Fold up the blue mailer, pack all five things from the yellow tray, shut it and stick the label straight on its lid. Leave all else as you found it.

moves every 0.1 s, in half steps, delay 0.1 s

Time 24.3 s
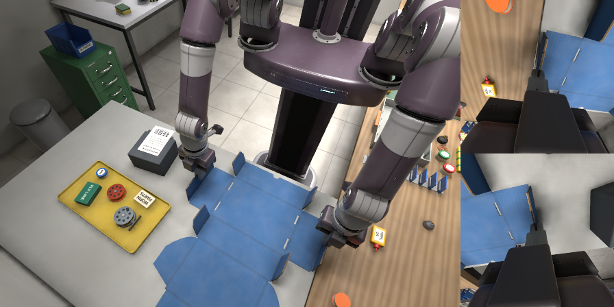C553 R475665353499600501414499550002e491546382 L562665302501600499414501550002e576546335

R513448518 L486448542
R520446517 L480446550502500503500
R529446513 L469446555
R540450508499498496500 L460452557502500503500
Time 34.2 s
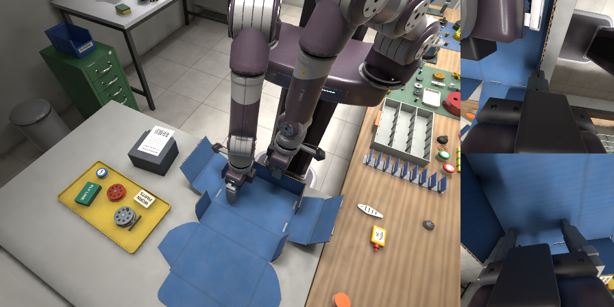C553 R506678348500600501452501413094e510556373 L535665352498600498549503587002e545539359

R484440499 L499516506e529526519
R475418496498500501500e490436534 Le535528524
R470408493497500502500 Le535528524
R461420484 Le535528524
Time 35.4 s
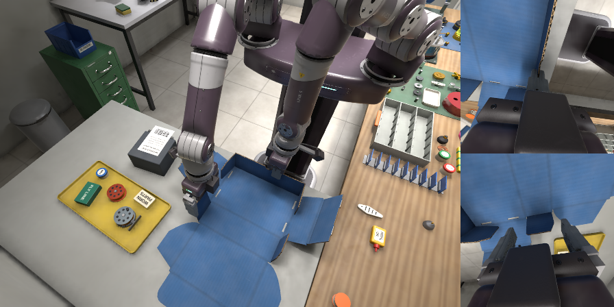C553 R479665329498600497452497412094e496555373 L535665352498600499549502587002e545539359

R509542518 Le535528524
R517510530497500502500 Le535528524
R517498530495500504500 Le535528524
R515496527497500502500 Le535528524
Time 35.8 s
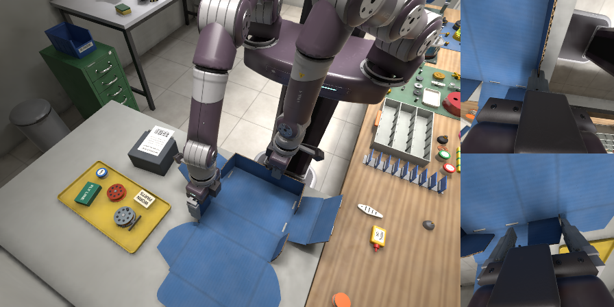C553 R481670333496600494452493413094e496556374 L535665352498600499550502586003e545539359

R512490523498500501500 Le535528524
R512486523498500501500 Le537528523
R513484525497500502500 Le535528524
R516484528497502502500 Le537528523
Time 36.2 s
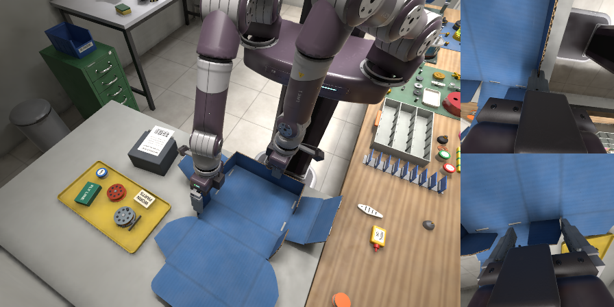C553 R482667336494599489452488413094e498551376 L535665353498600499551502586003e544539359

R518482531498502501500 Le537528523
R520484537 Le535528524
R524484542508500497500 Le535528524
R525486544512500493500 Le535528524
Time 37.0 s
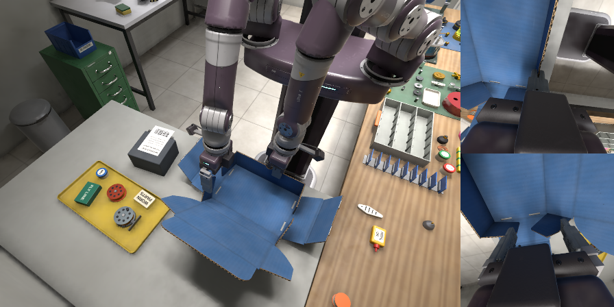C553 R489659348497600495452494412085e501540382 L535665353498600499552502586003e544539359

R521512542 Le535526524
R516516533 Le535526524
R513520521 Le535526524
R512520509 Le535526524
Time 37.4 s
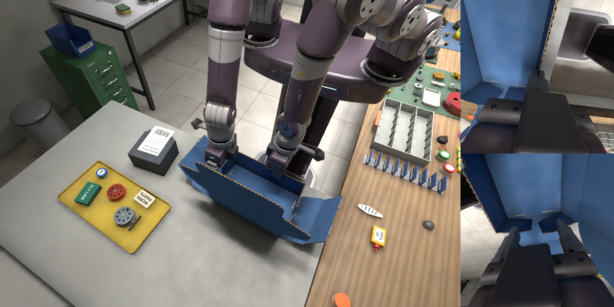C553 R492660354499600498452498412078e502540383 L535665353498600499552502586003e544539359

R516520501 Le535526524
R518520497 Le535526524
R518522497505500496500 Le535526524
R513522498 Le535526524
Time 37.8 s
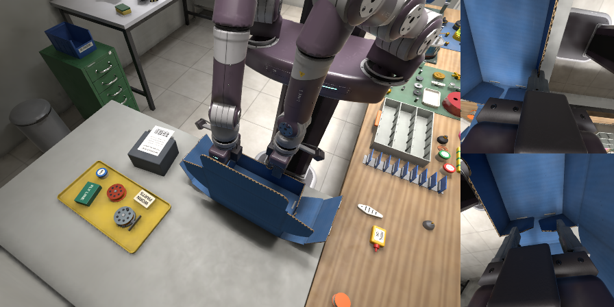C553 R495660354498600498452498413077e503540382 L535665353498600499552502586003e544539359

R508522501 Le535526524
R504522502 Le537526523
Le535526524
Le535526524
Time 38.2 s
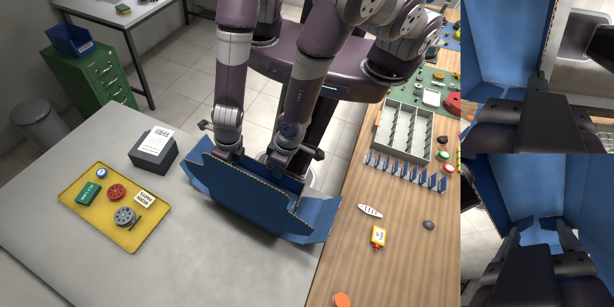C553 R496660353498600499452498413077e504540382 L535665353498600498552502586003e544539359

Le535526524
Le535526524
Le535526524
Le513518511
Le530524520
L498512501504494495505
Re496516491 L497504500504494492500e494504499
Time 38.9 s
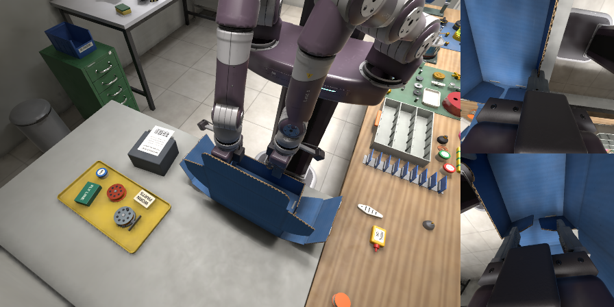C553 R496660353498600499452499413077e504540382 L535665353498600498551503586003e545539359

L497496500503494490516
L498490501502494489500
L500472493502496489500
L510448480506494488500
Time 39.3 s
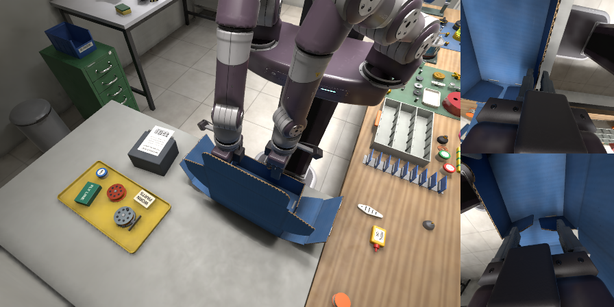C553 R496660353498600499451498413077e505540382 L535664353505600499549499587019e545538361

L519430469508488491500
L528442460508478497500
L533462454504470499500
L533476451502466503500
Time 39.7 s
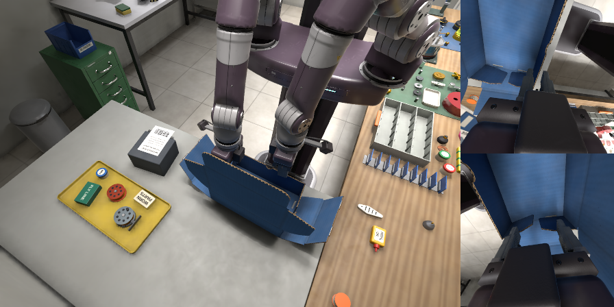C553 R496660353499600499451498413077e505540382 L540651346508600505538492592019e555529357

L530482450501464504500
L530486450499464506500
L529486449499466506500
L530486450499466506500
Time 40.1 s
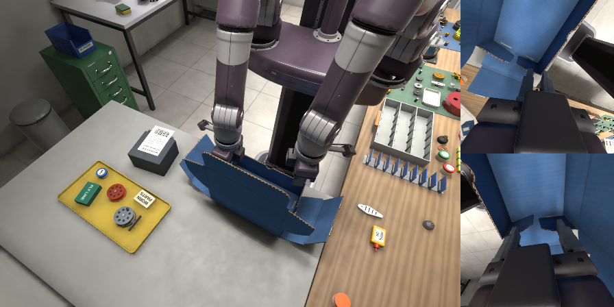C553 R496660353498600499451498413077e505540382 L546648337503600507516493598019e562526352

L530486450499464506540
L529488449501464504540
L529488449501466504540
L530488453502466503522
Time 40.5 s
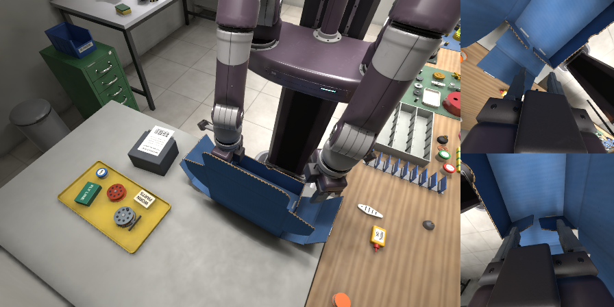C553 R496660353498600499452498413077e505540382 L554644324496600507487492599070e573525345

L530488453503464500500
L533492454504464499500
L534494452504464499500
L537498453503466500500
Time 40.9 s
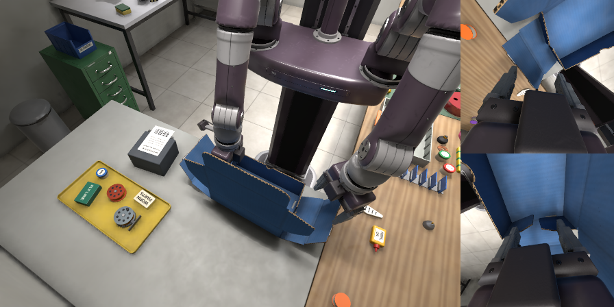C553 R496660353498600499452498413077e505540382 L561642314493599508462489592080e581525341

L540502456503466500500
L542506459506464501500
L542512462504464499500
L541520465503466500500
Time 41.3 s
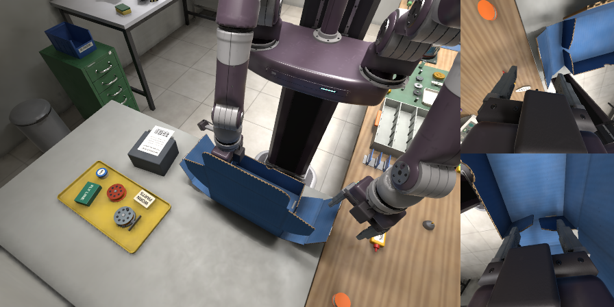C553 R496660353498600499452498413077e505540382 L571643305489599510439486578080e588529336

L538528467503466500500
L533538474503464500500
L521550482503468500500
L509566488502478499500
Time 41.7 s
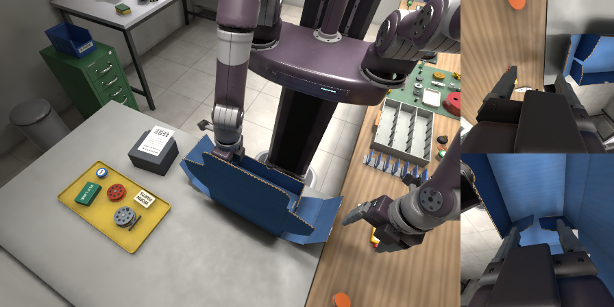C553 R496660353498600499452498413077e505540382 L579650299486599509421483559080e593536330

L501566494502486499500
L497540500
hold
hold
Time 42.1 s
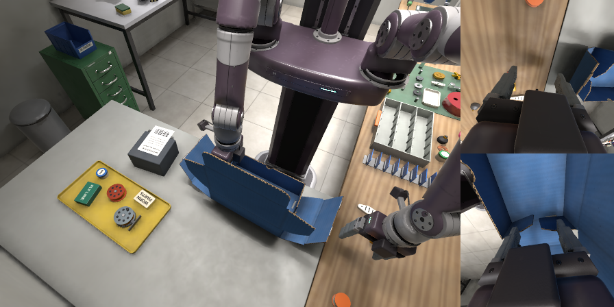C553 R496660353498600499452499413077e505540382 L580660298485598510416482551080e593543326

L497498500
hold
hold
L495502496
L492502496
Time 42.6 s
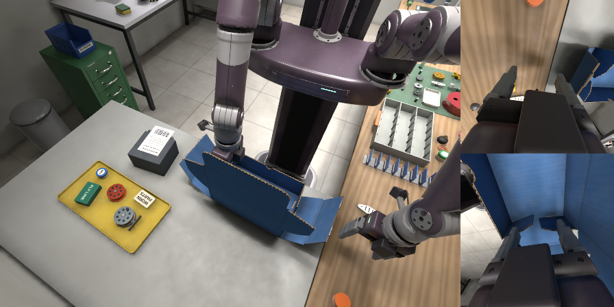C553 R496660353498600499452499413077e505540382 L580660298485598509416483552080e593543326

L493502498
hold
hold
L472496513502500503500
L445492530503500508500
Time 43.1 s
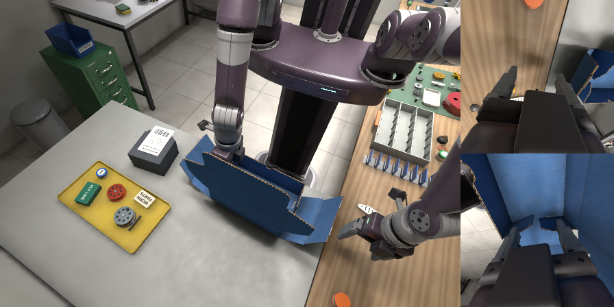C553 R496660353498600499452499413077e505540382 L578661298485598509416482552080e592543326

L431490538504500509500
L426494542508500511500
L426500545509500513500
L426508545510500517500
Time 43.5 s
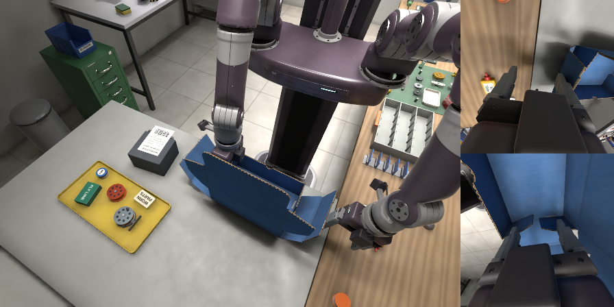C553 R496660353498600499452499413077e505540382 L564659306478597514418474551080e584542328

L421510548514500522500
L416510552515500524496
L424508548
L432502543500500500495
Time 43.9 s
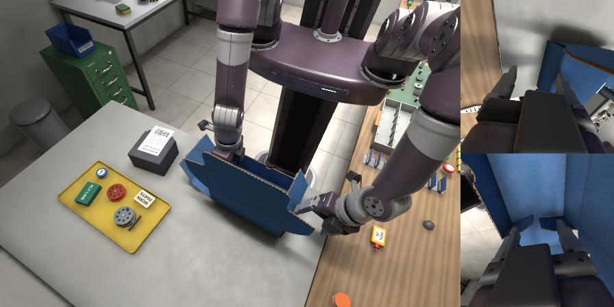C553 R496660353498600499452499413077e505540382 L550661315466592521422460548076e579545329

L438494538493500488500
L446496532487500479495
L469506518484502472500
L490518507483502470495
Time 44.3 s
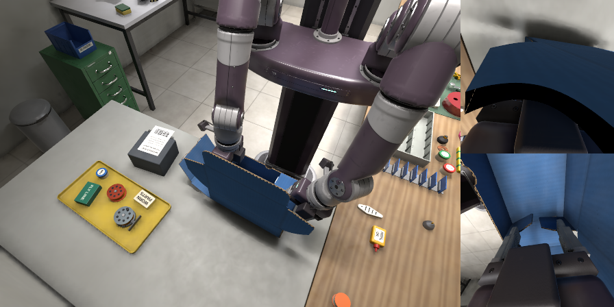C553 R496660353499600499452499413077e505541382 L537660323474595516419470550065e565542338

L500526497477500472500
L504530495472498479495
L499526496471498491500
L500522497472498503495
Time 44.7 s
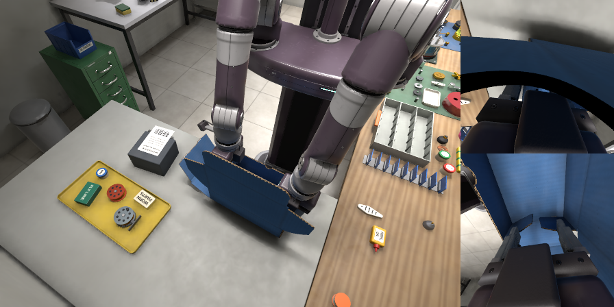C553 R496660353499600499452499413077e505540382 L537666323491600498415493552055e557544342

L506522495473500507500
L509524496472500513495
L508524497470500520500
L508520497468498521495
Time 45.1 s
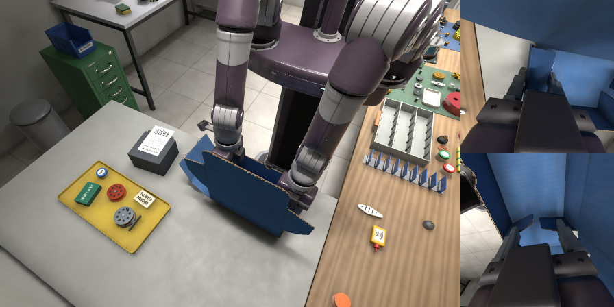C553 R496660353499600499451499413077e505540382 L538669322485597481415498553046e555546343

L508514494469498518500
L508508494474500509495
L508506494481500501500
L506504495492500499495
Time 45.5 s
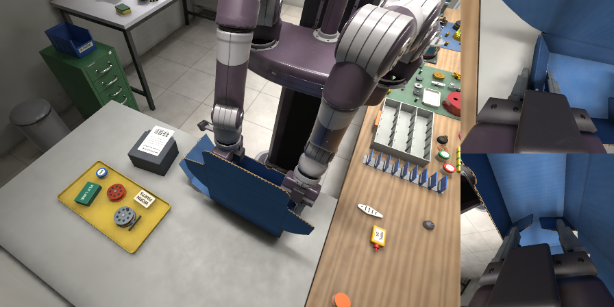C553 R496660353499600499451499413077e505541382 L539672321473587459415499553036e552553343

L506504495
L510504493499498498495
L510502493
L508500494500500497495
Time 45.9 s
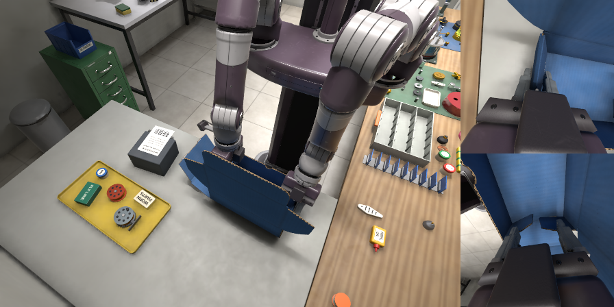C553 R496660353499600499451499413077e505540382 L540673321473586457415499553028e553554343

L505500494500500497500
L506500495499500498495
hold
L506500495499498498495
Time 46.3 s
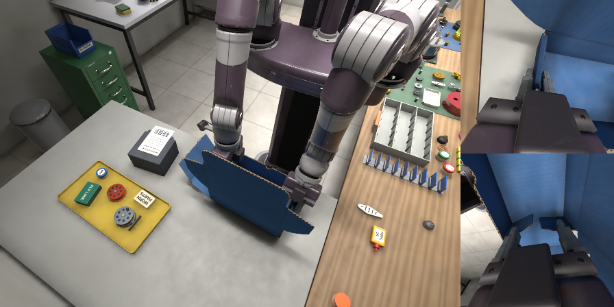C553 R496660353499600499451499413077e505540382 L540673321473586458415499553021e553554342

hold
L505500496500500497495
hold
L505500496498500497494
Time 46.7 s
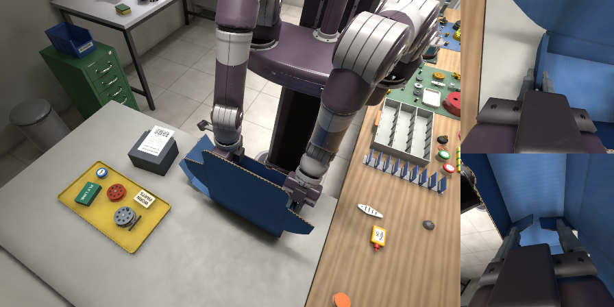C553 R496660353499600499451499413077e505540382 L540673320473587458415499553016e553554342

hold
L503498498499500498494
hold
hold
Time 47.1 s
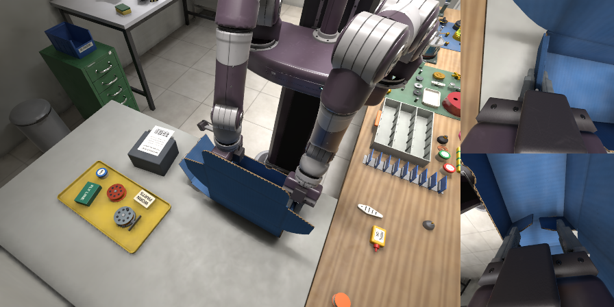C553 R496660353499600499451499413077e505540382 L541673320474586457415500553014e553554342

hold
L503500498502500499507
L503506498
L503510498
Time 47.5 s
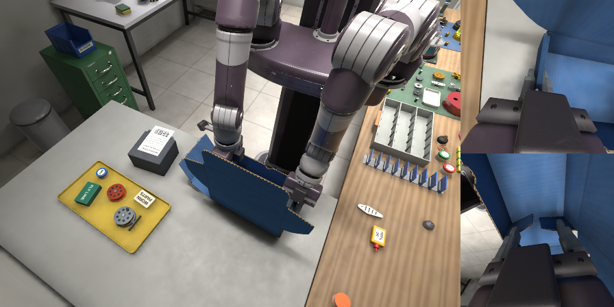C553 R496660353499600499451499413077e505540382 L541673320474587457415500553014e553555342

L502514499
L502520499
L502526499
L502530499
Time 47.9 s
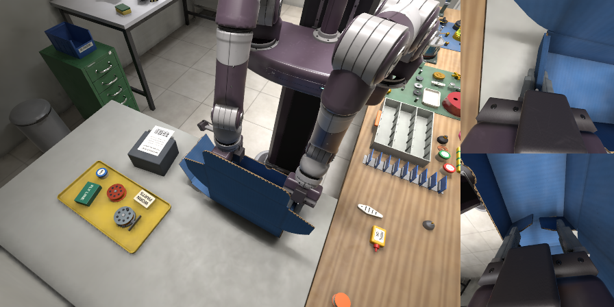C553 R496660353499600499451499413077e505541382 L541674320474587457415500552014e553555342

L502532499
L500532500
hold
hold
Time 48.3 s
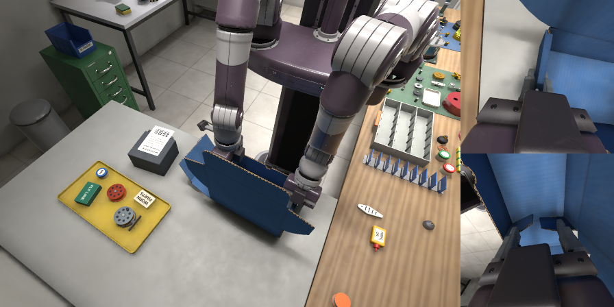C553 R496660353499600499451499413077e504541382 L541675321475588459415500552014e553556342

L500526497
hold
hold
hold
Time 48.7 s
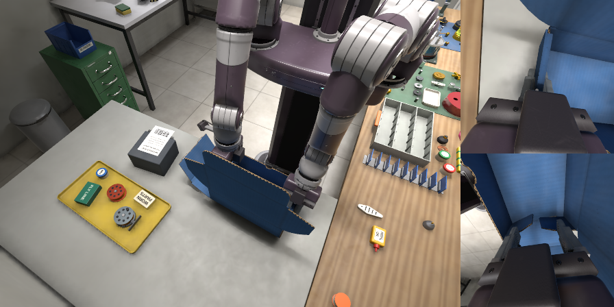C553 R496660353499600499451499413077e504541382 L541676321475588459415500552014e553556342

R501510504 L498520497495500504504
R499492506 L498514497
R495458506502506499500
R491426504500516497500
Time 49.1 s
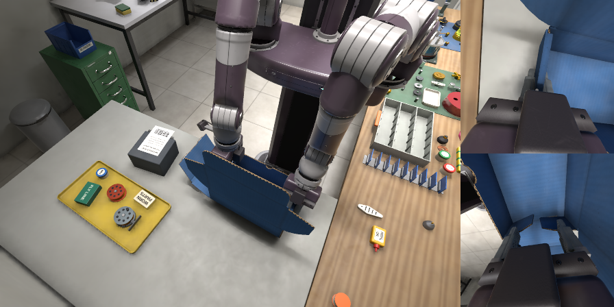C553 R496659354500600500451500413078e505537384 L541676321475588459415500552013e553556342

R486434508502526496500
R483456510502532496495
R475472513502536496500
R469480515502536496495
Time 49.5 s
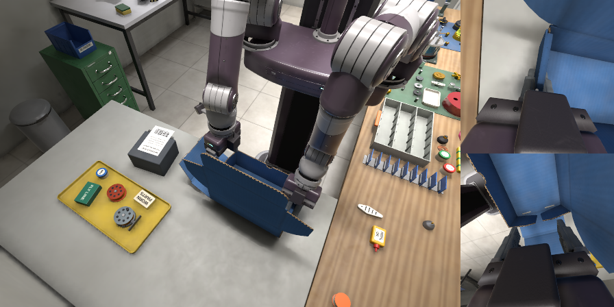C553 R493646355502600500435501424073e503529390 L541676321475588459415500552013e553556342

R467486516502534496495
R467490516502534496495
R466492518502536496495
R465494516502536496495
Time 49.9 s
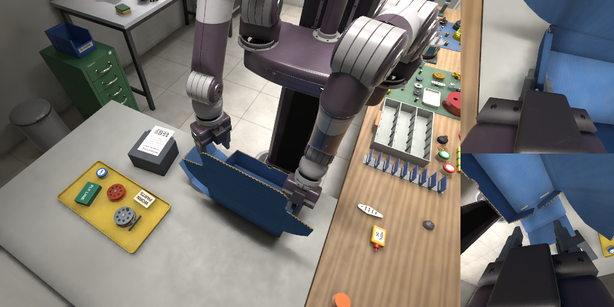C553 R486643359505600500417505444063e498528394 L541676321475588460415500553013e553556342

R465494516502536496495
R465494516502536496495
R465496516502534496495
R465498516502534496495
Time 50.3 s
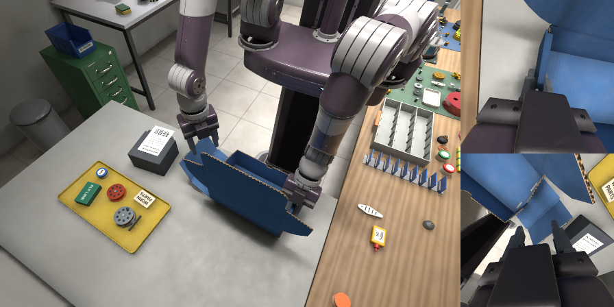C553 R478642363509600499405508468053e493527396 L541676321475588460415500553013e553556342

R465500516500536497495
R465502516500536497495
R465504516502534496495
R465506516502534496495
